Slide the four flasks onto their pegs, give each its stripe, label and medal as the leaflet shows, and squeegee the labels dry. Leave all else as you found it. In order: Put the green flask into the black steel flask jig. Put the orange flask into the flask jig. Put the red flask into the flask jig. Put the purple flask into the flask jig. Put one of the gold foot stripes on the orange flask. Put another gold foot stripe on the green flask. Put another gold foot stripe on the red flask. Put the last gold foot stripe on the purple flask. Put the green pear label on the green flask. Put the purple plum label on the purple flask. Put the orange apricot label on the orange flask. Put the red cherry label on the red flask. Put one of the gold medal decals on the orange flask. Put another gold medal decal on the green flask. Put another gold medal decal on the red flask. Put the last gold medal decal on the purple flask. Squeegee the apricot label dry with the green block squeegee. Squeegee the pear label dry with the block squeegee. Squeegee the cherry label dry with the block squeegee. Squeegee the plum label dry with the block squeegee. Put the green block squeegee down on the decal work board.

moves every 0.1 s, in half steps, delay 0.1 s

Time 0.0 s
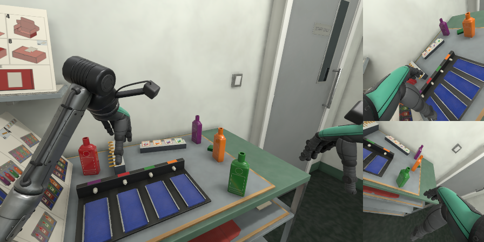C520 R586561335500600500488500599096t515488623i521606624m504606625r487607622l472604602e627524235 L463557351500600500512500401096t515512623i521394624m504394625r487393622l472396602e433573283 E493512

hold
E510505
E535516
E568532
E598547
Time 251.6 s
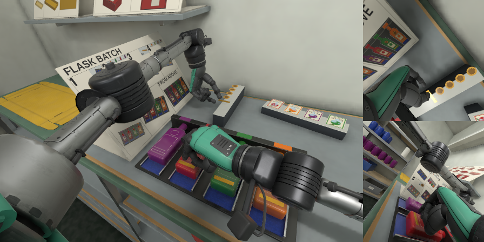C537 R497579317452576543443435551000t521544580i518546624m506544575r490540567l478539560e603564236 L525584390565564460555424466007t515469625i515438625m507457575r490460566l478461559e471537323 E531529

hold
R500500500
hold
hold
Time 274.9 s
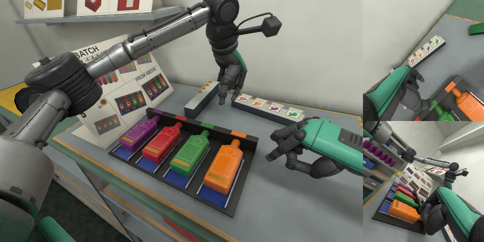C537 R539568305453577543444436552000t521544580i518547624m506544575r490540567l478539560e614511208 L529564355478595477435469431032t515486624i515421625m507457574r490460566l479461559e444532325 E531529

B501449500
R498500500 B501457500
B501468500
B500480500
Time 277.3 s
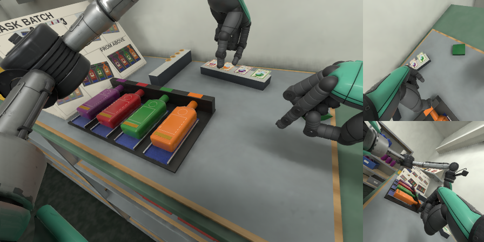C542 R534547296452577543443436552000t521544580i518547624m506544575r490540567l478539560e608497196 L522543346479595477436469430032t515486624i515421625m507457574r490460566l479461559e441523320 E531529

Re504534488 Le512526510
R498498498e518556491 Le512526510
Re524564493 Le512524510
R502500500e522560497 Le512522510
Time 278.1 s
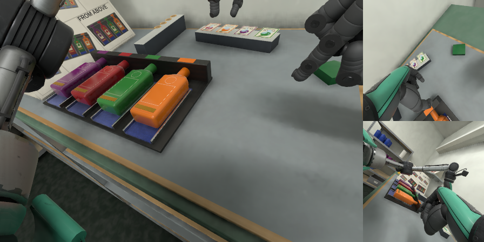C546 R529529289452577542442436551000t521544580i518547624m506544575r490540567l478539560e609497186 L517525339479595477437469429032t515486624i515421625m507457574r490460566l479461559e441515315 E532529

Re506516502
hold
hold
hold
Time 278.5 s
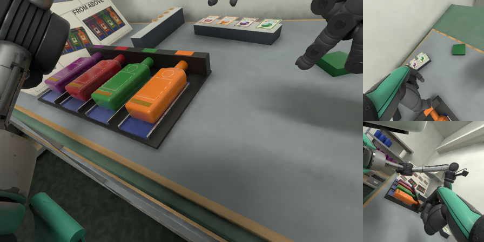C546 R528527288452577542442436551000t521544580i518547624m506544575r490540567l478539560e609498185 L516522338479595477437469429032t515486624i515421625m507457574r490460566l479461559e441514315 E532529

E499491
E496468
E492440
E489421
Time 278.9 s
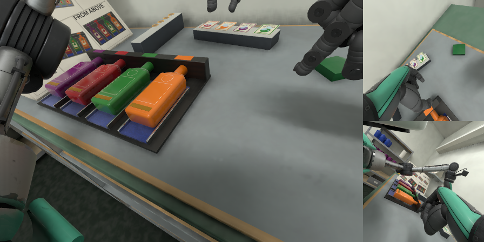C544 R528527287452577542442436551000t521544580i518547624m506544575r490540567l478539560e609499186 L515523337479595477437469429032t515486624i515421625m507457574r490460566l479461559e440515314 E531526

E490425
E493449
hold
hold
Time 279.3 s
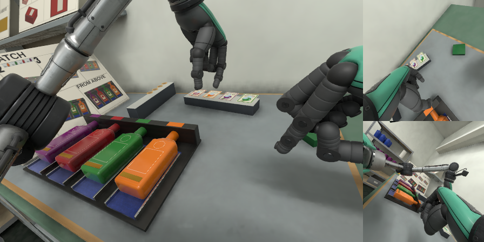C527 R524534286450577540440436548000t521544580i518547624m506544575r490540567l478539560e610505188 L510529335480595476440469426032t515486624i515421625m507457574r490460566l479461559e436521309 E529509

hold
hold
hold
hold
L508504506
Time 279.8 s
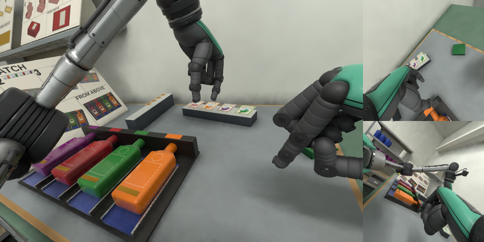C526 R524535286450577540440436548000t521544580i518547624m506544575r490540567l478539560e610506188 L509530335480595476441469426032t515486624i515421625m507457574r490460566l479461559e435522309 E529507

L515508515e510492500
L521510523e512486499
L525512527e520490501
L531512530
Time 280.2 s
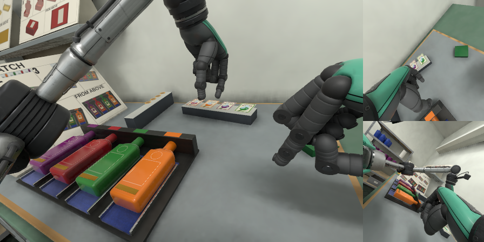C526 R523533286450577539440436548000t521544580i518547624m506544575r490540567l478539560e610505188 L512531339480595476441468426032t515486624i515421625m507457574r490460566l479461559e437519308 E529507

L534516534502500498500
L536520536
L536522536
L536520538
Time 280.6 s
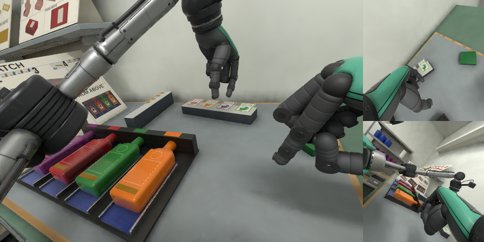C526 R523533286450577539440436548000t521544580i518547624m506544575r490540567l478539560e610505188 L520535346480595476440469426032t515486624i515421625m507457574r490460566l479461559e444519309 E529507

L538516538
L536516538
L536516538
L536516538502498498500
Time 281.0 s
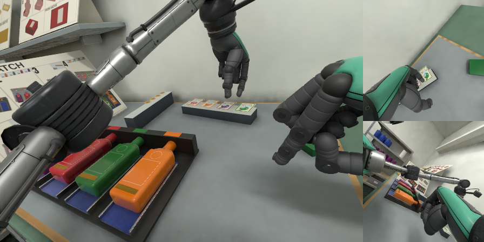C526 R523533286450577539440436548000t521544580i518547624m506544575r490540567l478539560e610505188 L529538354481595476440469426032t515486624i515421625m507457574r490460566l479461559e455519308 E529507

L536516538
L532518534
L527520529
L515524523
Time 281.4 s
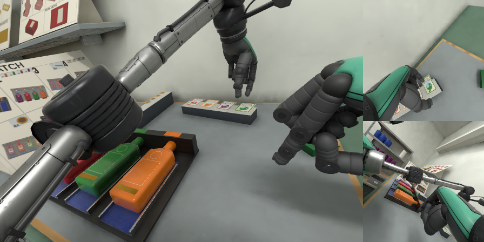C526 R523533286450577539440436548000t521544580i518547624m506544575r490540567l478539560e609505188 L536542361481595476441469425032t515486624i515421625m507457574r490460566l479461559e468519305 E529507

L507524516
L503522512502500500500
L503516510
L504510504
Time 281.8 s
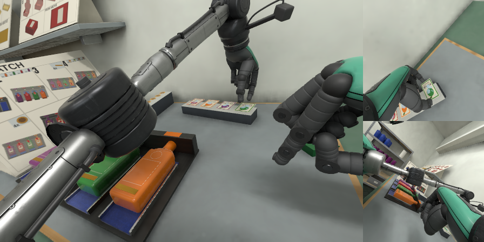C526 R523533286450577539440436548000t521544580i518547624m506544575r490540567l478539560e610505188 L538547365481595476441470425032t515486624i515421625m507457574r490460566l479461559e474521304 E529507

hold
hold
L498498500
hold
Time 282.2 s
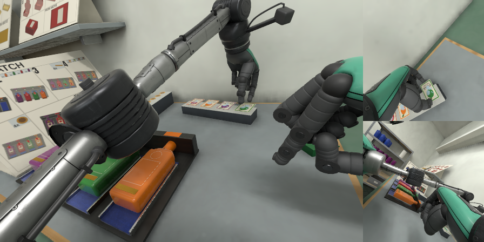C526 R523533286450577539440436548000t521544580i518547624m506544575r490540567l478539560e610505188 L539548365481595477441470425032t515486624i515421625m507457574r490460566l479461559e474521304 E529507

hold
L500500500
L500504502502500498500
L502506502
L502506502502502498500
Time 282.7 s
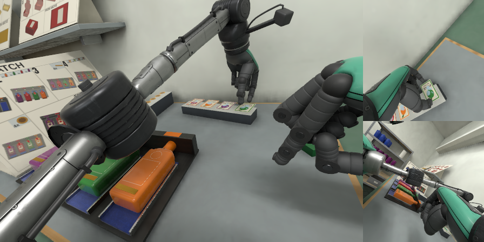C526 R523533286450577539440436548000t521544580i518547624m506544575r490540567l478539560e610505188 L539549365482596478441471425032t515486624i515421625m507457574r490460566l479461559e474522304 E529507

L500506500
L498506500
L500508500e496496500
L500508498
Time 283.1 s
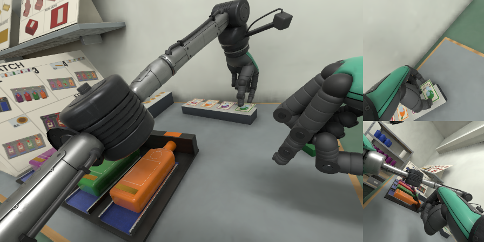C526 R523533286450577539440436548000t521544580i518547624m506544575r490540567l478539560e610505188 L539551366482596478440472425032t515486624i515421625m507457574r490460566l479461559e472523305 E529507

L498506498498500502500
L496508498496500504500
L498506496496500502500
L498504496496500502500
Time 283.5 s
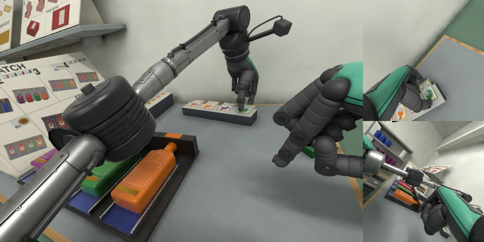C526 R523534286450577539440436548000t521544580i518547624m506544575r490540567l478539560e610506188 L539553366481595476440470426032t515486624i515421625m507457574r490460566l479461559e473523305 E529507

L496502496
L496500494498500502500
L496500494
L498500496498500502500
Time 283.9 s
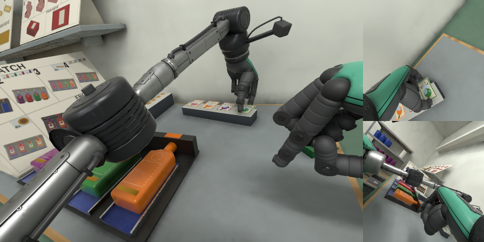C526 R523534286450577539440436548000t521544580i518547624m506544575r490540567l478539560e610506188 L538554365480594474441467426032t515486624i515421625m507457574r490460566l479461559e473523305 E529507

L498500498
hold
hold
L498498498
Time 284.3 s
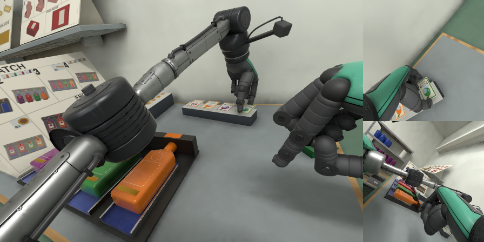C526 R523534286450577539440436548000t521544580i518547624m506544575r490540567l478539560e610506188 L538554364479594474441466427032t515486624i515421625m507457574r490460566l479461559e473523305 E529507

L496496496500498500500
L498494496
L498492498
L498492498
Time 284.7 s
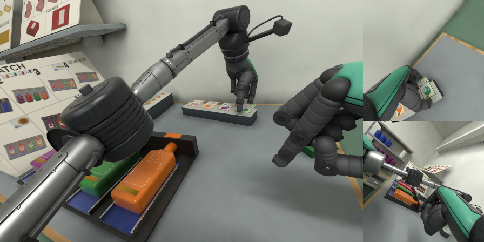C526 R523534286450577539440436548000t521544580i518547624m506544575r490540567l478539560e610506188 L537553364479594474442466426032t515486624i515421625m507457574r490460566l479461559e472523306 E529507

L498492496
L498492496
L498494498
L498494498
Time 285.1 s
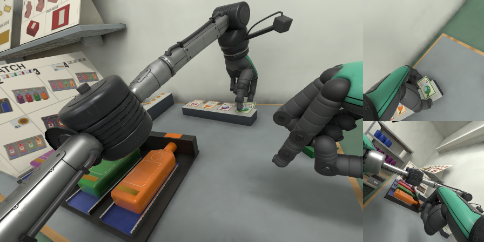C526 R523534286450577539440436548000t521544580i518547624m506544575r490540567l478539560e610506188 L537552363479594474442466426032t515486624i515421625m507457574r490460566l479461559e472523306 E529507

hold
hold
L500498498
hold
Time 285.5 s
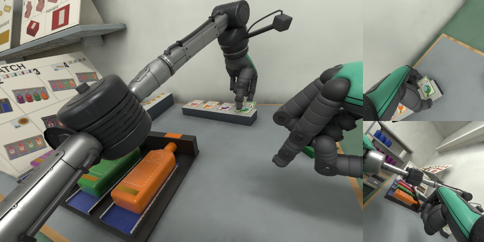C526 R523534286450577539440436548000t521544580i518547624m506544575r490540567l478539560e610506188 L537551363479594474441466426032t515486624i515421625m507457574r490460566l479461559e471522306 E529507

hold
L502500506504500496500t500496500i500503500
L506502510506500494500
Lt501489499i501510499m500500498r500500498l500500499
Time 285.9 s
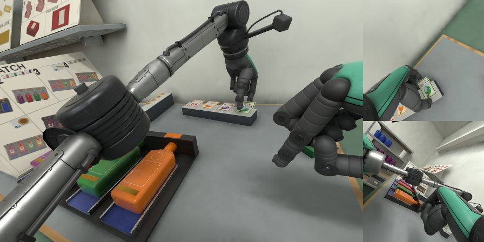C526 R523534286450577539440436548000t521544580i518547624m506544575r490540567l478539560e610506188 L537551364481595475441469426030t515484625i515422625m507457574r490460566l479461559e471523306 E529507

L502500500502502500500t500499500i500501500m499500500r499500500l501500500
Li500500501
Li500497500m500500501r500500501l500500501
Lt500498500i500503500
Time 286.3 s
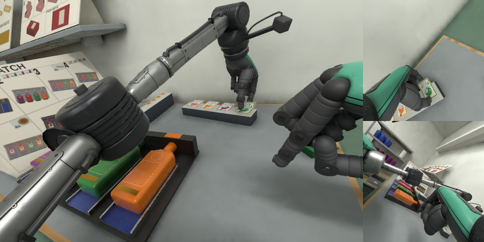C526 R523534286450577539440436548000t521544580i518547624m506544575r490540567l478539560e610506188 L538551364481595477440470426025t515481624i515425626m506457574r490460566l479461559e470523306 E529507

L502500504502498496500t500495500i500506500
L504500506504498494500t500494500i500504500
Lt500495500i500505500
L502498500502500500500t500494499i500506499l500500499
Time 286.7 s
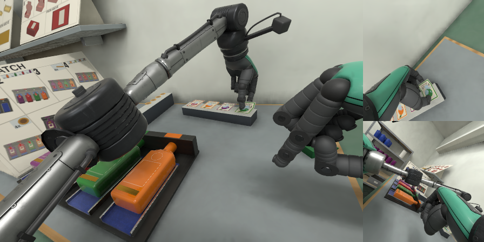C526 R523534286450577539440436548000t521544580i518547624m506544575r490540567l478539560e610506188 L538552365483596478440473425018t515476624i515429625m506457574r490460566l479461560e469524307 E529507

Lt500499500i500502500l501500500
Lt500496499i500505499
Lt500499500i500501500
L502500502502500498500t500497500i500504500
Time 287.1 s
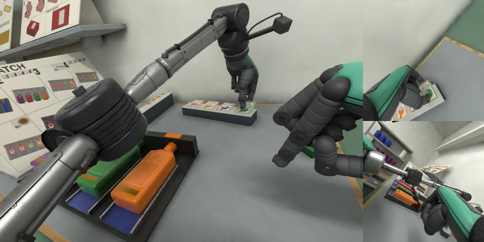C526 R523534286450577539440436548000t521544580i518547624m506544575r490540567l478539560e610506188 L539551365483596479440473425012t515472624i515434625m507457574r490460566l479461560e469523307 E529507

L504500504504500496500t500498501
L504500504t500497500i500504500
L502498502502500498500t500499500i500502500
Lt500494498i500506498m500500499r500500499l500500499
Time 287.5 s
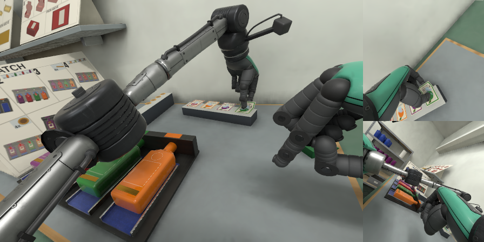C526 R523534286450577539440436548000t521544580i518547624m506544575r490540567l478539560e610506188 L540552366485597480440475424008t515470624i516437625m507457574r490460566l479461560e469524307 E529507

Lt500499500i500501500m499500500r500499500l499500500
Lt500498500i500502500
Lt500502501i500498501m500500501r500500501
Lt500497501i500503501
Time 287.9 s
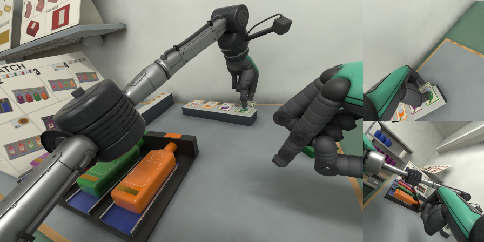C526 R523534286450577539440436548000t521544580i518547624m506544575r490540567l478539560e610506188 L540552366485597481440476424004t515467624i516439625m506457574r490459566l478461560e468524307 E529507

Lt500496500i500504500l501500500
Lt500495500i501505500
Lt500495500i501506500
Lt500496500
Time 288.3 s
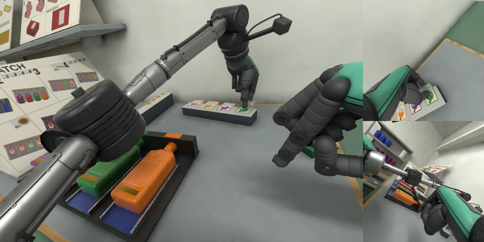C526 R523534286450577539440436548000t521544580i518547624m506544575r490540567l478539560e610506188 L540552366485597481440476424000t515464624i516443626m506457574r490460566l479461560e468524307 E529507

Lt500496500i501506499
Lt499495500i500504499
L500498500t500497499i501506498m500500499r500500499l500500499
Lt500495498i501507498m500500497r500500497l500500497
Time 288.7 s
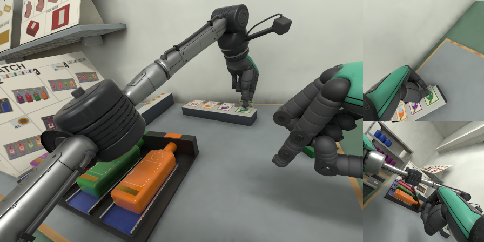C526 R523534286450577539440436548000t521544580i518547624m506544575r490540567l478539560e610506188 L540551366485597481440476424000t515460625i516446626m506457574r490460566l479461560e468524307 E529507

L498498500t501494498i501508498
Li501508498m500500497r500500497
L498498502m500500497r500500497l500500498
Lm500500497r500500497l500500498
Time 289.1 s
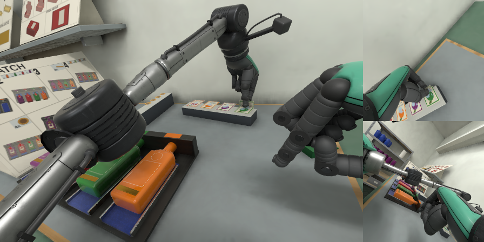C526 R523534286450577539440436548000t521544580i518547624m506544575r490540567l478539560e610506188 L540551366485597481440476424000t515460625i516448626m506457571r490460563l479461557e468524307 E529507

Lm500500497l500499498
Lm500500497r500499498l500499498
L498500502
hold
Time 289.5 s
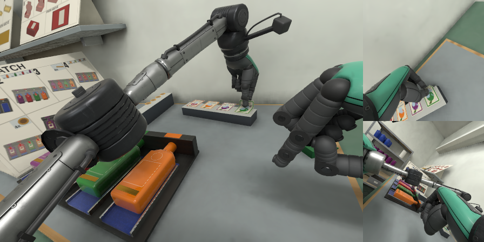C526 R523534286450577539440436548000t521544580i518547624m506544575r490540567l478539560e610506188 L540551366485597481440476424000t516460625i517448626m506457567r490459560l478460554e469524307 E529507

hold
hold
L498496500
L498492498
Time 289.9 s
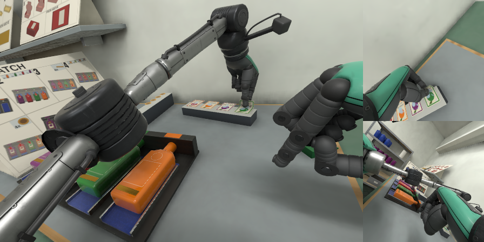C526 R523534286450577539440436548000t521544580i518547624m506544575r490540567l478539560e610506188 L540551367485597481440476424000t516460625i517449626m506457566r490459560l478460554e469524307 E529507

L496490498
L494488496
L494486494
L494486492
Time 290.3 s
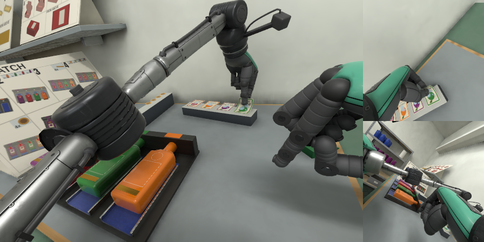C526 R523534286450577539440436548000t521544580i518547624m506544575r490540567l478539560e610506188 L539549366485597481440476424000t516460625i517449626m506457566r490459560l478460554e469523307 E529507

L494486490
L494484490
L494484492
L494484492
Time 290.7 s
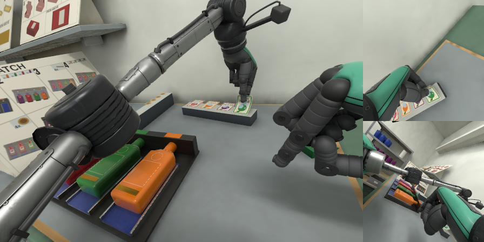C526 R523534286450577539440436548000t521544580i518547624m506544575r490540567l478539560e610506188 L538546364485597481440476424000t516460625i517449626m506457566r490459560l478460554e466522307 E529507

L494484492
L494482492
L496482492
L496484492
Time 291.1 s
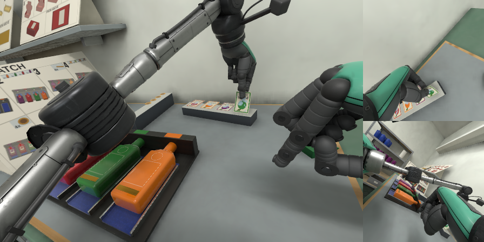C526 R523534286450577539440436548000t521544580i518547624m506544575r490540567l478539560e610506188 L536543363485597481440476424000t516460625i517449626m506457566r490459560l478460554e465521307 E529507

L496486494
L496486496
L498486496
L500488496
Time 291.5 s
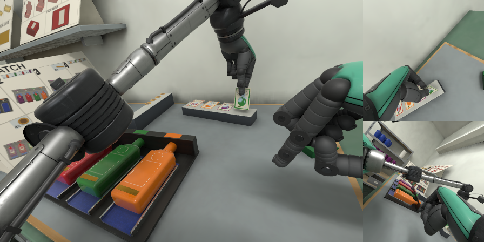C526 R523534286450577539440436548000t521544580i518547624m506544575r490540567l478539560e610506188 L536540362485597481440476424000t516460625i517449626m506457566r490459560l478460554e464519307 E529507

L500492498
L498494498
hold
hold
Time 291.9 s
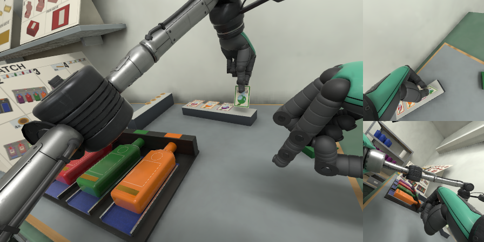C526 R523534286450577539440436548000t521544580i518547624m506544575r490540567l478539560e610506188 L535538361485597481440476424000t516460625i517449626m506457566r490459560l478460554e465519307 E529507

Lt500493497i501505498m500499500r499499499
hold
B499500500
B492503500
